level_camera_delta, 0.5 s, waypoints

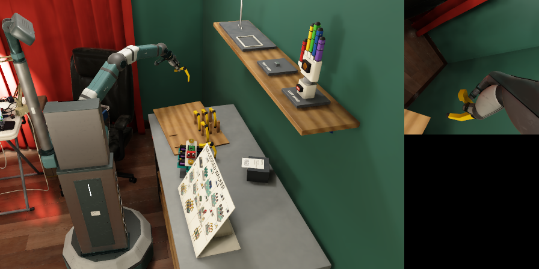R -148 1002 2153, 54 84 0, 0 0 100, 0, tips 15 37 124, 16 57 125, 7 45 63. Base. Camera 1258, 0 58 81, 100 0 0

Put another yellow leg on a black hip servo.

R499499499500500500501t504528486i506472486m500500500 B425500505
